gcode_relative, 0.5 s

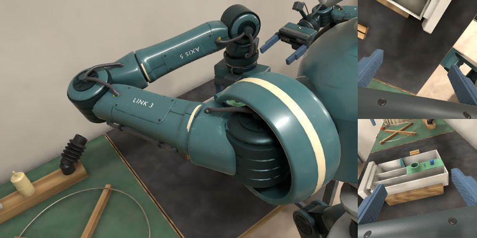R 439 -210 180, 0 95 -31, 100 0 0, 100. L 253 84 211, -2 -1 -100, -95 -32 2, 100. Base. Camera -167 436 640, 72 -32 -62, -51 -85 -15

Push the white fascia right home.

T2 G91 G1 X4.9 Y43.4 Z9.4 A0.1 B-0.1 C5.7 S100.2
